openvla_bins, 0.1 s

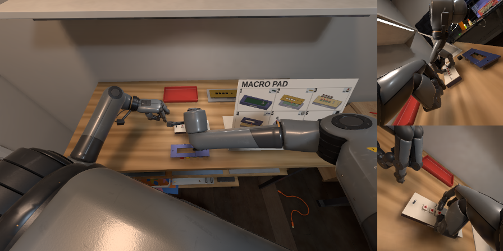R 14 -2 689, 0 54 84, 9 -84 53, 3, tips 17 30 108, 25 56 109, 6 44 65, -13 42 58. L -112 -30 675, 40 47 78, -91 31 28, 0, tips 23 -44 81, 24 -48 124, 6 -44 75, -13 -41 67. Head 22 56. Camera 594, 0 -56 -83

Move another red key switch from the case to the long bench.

128 128 128 128 128 128 0 128 128 128 128 128 128 128 128 128 128 128 128 128 128 128 128 128 128 0 128 128 128 128 128 128 128 128 128 128 128 128 128 128
